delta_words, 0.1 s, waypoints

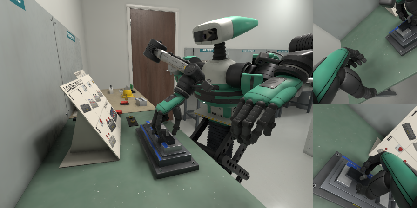R 37 241 507, 0 100 -1, -95 0 -31, 32, tips 16 23 124, 23 71 125, 7 70 125, -10 42 57, -22 41 51. L 224 165 343, 0 100 0, 96 0 28, 72, tips 15 -3 125, 21 -90 125, 4 -91 126, -13 -91 122, -28 -92 108. Base. Camera 335, 0 26 96, 100 0 0

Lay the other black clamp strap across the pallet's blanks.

R left 14 up 29 away 54 open 4t499498500i500500500m500502500r500499504l501498507 L up 1 close 1t500500500i500500500m500501500r500500500l500500500 B501500500
